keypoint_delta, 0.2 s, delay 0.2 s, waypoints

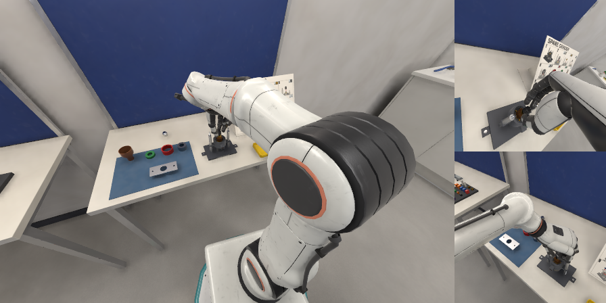R -40 456 588, 0 100 1, 48 -1 88, 24, tips 21 43 176, 33 89 178, 9 89 178, -14 57 94, -30 56 84. Camera 592, 0 72 70, 100 0 0

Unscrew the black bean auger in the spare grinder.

R499500500503500503499500493t500504500i500496500m500495500r500500500l500500500
